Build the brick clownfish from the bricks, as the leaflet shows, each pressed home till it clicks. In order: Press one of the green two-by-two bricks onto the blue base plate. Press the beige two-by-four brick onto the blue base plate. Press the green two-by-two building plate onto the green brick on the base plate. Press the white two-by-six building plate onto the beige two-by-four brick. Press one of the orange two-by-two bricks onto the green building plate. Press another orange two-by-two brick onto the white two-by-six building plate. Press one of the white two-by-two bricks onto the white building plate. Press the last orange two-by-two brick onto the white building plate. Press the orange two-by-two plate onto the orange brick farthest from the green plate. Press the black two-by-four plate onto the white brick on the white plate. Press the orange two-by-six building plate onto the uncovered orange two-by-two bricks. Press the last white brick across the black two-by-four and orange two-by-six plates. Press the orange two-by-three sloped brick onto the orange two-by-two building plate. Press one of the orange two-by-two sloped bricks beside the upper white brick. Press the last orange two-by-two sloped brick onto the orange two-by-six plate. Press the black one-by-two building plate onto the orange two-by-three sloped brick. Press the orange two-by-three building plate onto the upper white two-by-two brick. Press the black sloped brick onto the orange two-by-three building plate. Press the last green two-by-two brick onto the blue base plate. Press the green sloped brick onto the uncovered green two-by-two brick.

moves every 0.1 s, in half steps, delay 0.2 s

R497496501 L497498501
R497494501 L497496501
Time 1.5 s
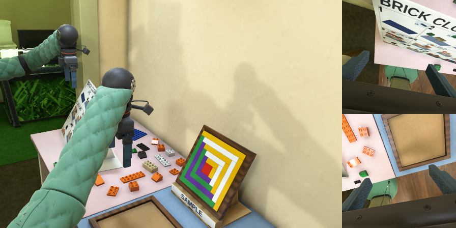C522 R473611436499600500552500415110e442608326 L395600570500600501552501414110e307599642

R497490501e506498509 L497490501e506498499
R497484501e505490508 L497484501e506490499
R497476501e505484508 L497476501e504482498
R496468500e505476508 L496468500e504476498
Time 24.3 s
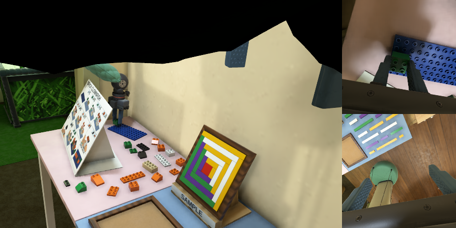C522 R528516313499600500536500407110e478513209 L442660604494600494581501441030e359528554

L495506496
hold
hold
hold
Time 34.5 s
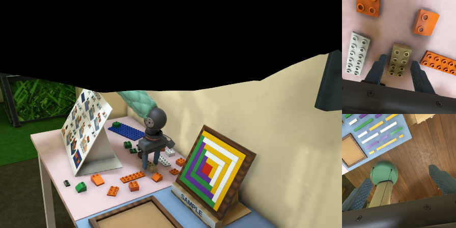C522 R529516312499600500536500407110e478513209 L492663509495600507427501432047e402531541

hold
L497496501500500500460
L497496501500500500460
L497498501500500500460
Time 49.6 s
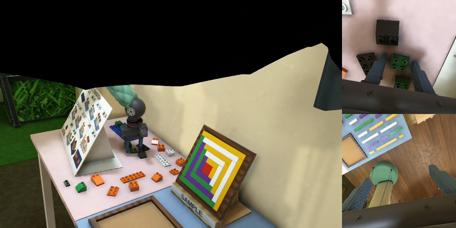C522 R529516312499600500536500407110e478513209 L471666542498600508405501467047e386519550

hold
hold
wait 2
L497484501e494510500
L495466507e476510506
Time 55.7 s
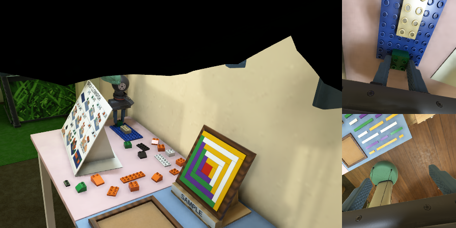C522 R529516313499600500536500407110e478513209 L443660606496600507419501442031e362522555

hold
hold
hold
L499496497500500500514
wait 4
L499488497
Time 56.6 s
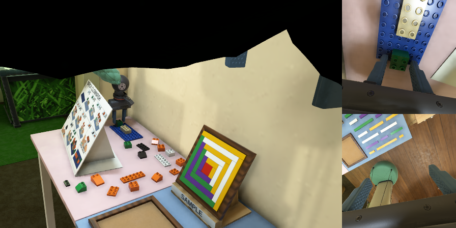C522 R528516313499600500536500407110e478513209 L443660606496600507419501442045e362522555

L500476496501500498503
L511468483
L526464461
L545466436
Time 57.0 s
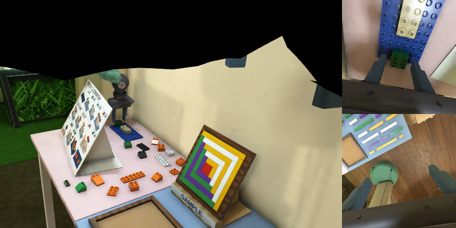C522 R528516313499600500536500407110e478513209 L443657606496600507419501442048e361521555

L559470418498502499500e540488497
L566482406
L572486402496504499500
L571494404496504499500
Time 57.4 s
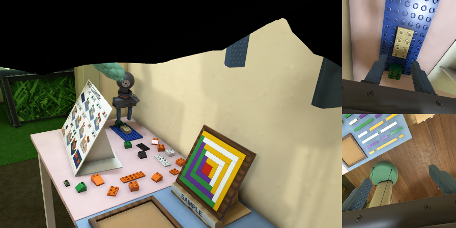C522 R528516313499600500536500407110e478513209 L452653595497600507418501442048e362517556

L567496408496504499500e562508486
L567498408496504499500e567510484
L567496408497504497500e569510483
L566496406497502497500e570514481
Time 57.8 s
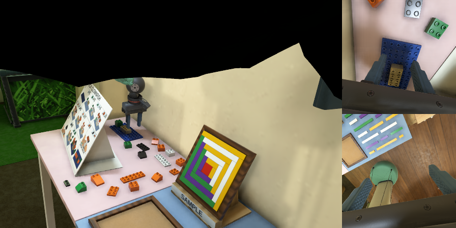C522 R529516313499600500536500407110e478513209 L468651574498600505417501445048e371517554

L566496406496502499500e567514477
L569498403496504499500e575518474
L570500405496504499500e581518470
L570502405497504497500e577520469
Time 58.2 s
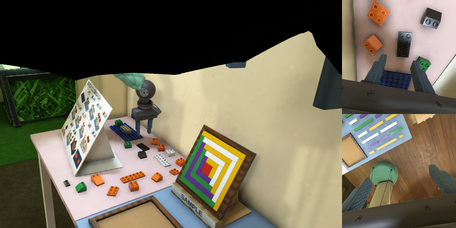C522 R529516313499600500536500407110e478513209 L481651557499600503416501446048e381518552

L570502405e579524465
L562510415498502499500e576528462
L557516422498502499500e579530459
L538520448
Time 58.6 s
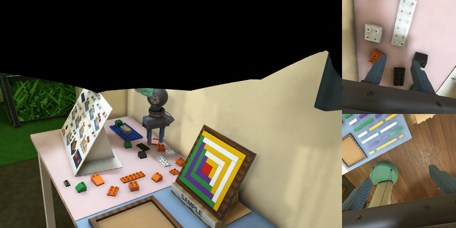C522 R529516313499600500536500407110e478513209 L495652538501600501415501448048e395520547

L524522467
L507514488
hold
hold
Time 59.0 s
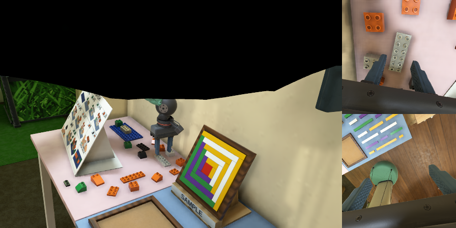C522 R529516312499600500537500407110e478513209 L505657526501600500414501449048e405524541

hold
hold
hold
hold
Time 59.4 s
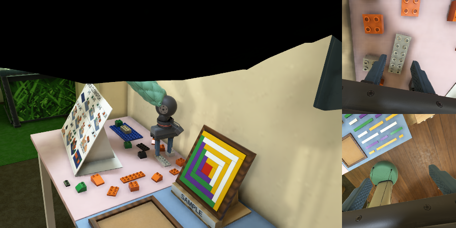C522 R528516312499600500536500407110e478513209 L505657525501600500414501449048e406524541

L496500505
hold
hold
hold
hold
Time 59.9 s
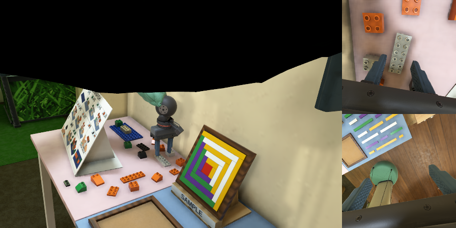C522 R529516312499600500536500407110e478513209 L505658526501600500414501449048e405525541

L496508500
L496522500
L497532501
L499534502
L497528501
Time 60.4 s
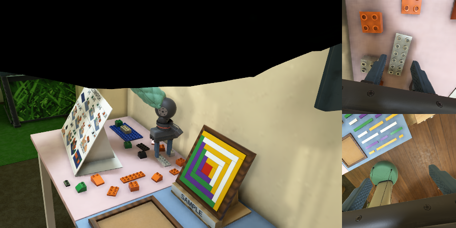C522 R529516312499600500536500407110e478513209 L505660526501600500414501449048e406526540

L496518500
hold
hold
L497498501500502500460
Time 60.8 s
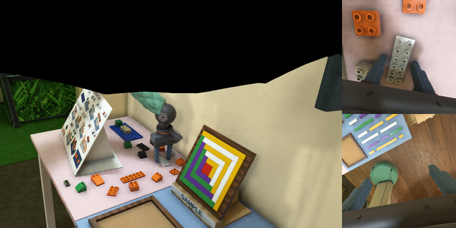C522 R529516312499600500536500407110e478513209 L505666526501600500414501449048e407530538

L497498501500502500460
L497498501500500500460e515506489
L497498501501500498469
hold
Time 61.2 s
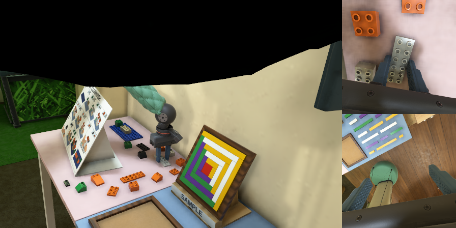C522 R529516312499600500536500407110e478513209 L505666526501600500414501449031e407531538

L497498501500500500500
hold
hold
hold
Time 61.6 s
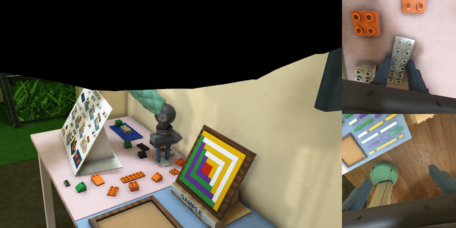C522 R529516312499600500536500407110e478513209 L505666526501600500414501449031e408530538

hold
L497486501
L494472504
L479460526
L461456549498498499500e468480521
L442462574e455480527
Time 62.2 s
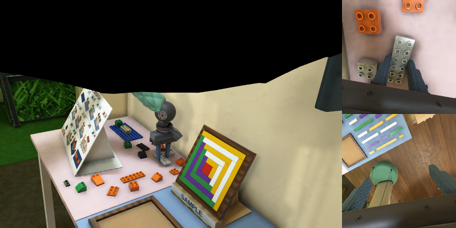C522 R529516312499600500536500407110e478513209 L504663527501600500414501449031e407528539

L433468587500496500500e446484528
L427480596e440494525
L429484592500496500500e446496521
L428488594500496500500e449498518
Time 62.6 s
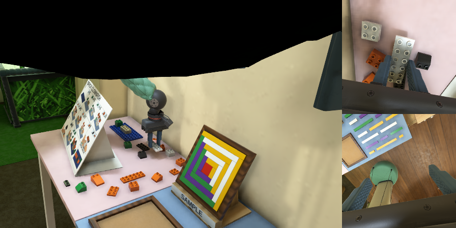C522 R528516312499600500536500407110e478513209 L493656542502600500415501448031e395522546

L429488590500494500500e448498516
L427486591500494500500e451498515
L427484589500494500500e456496513
L426486587
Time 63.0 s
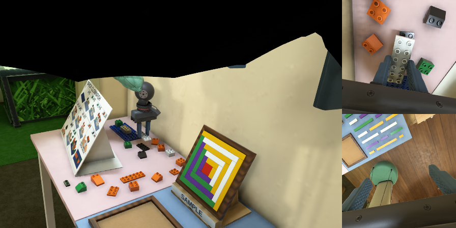C522 R529516313499600500536500407110e478513209 L478654561502600500417501445031e381520551

L428490583502496501500
L430494582
L438500579500496500500e478510502
L453510559e496514499
